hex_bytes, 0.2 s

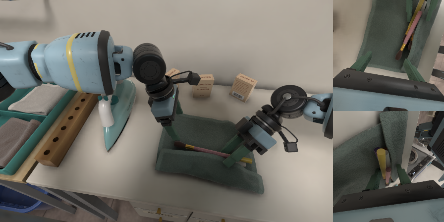R 170 429 206, -63 70 -34, -13 -53 -84, 44. L 33 391 296, 35 94 -7, -15 -2 -99, 89. Base. Head 9 49. Camera 1282, 0 75 66, 100 0 0

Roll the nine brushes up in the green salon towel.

8008008008008008009958AF95F8187E68DD7F7200800800800800800
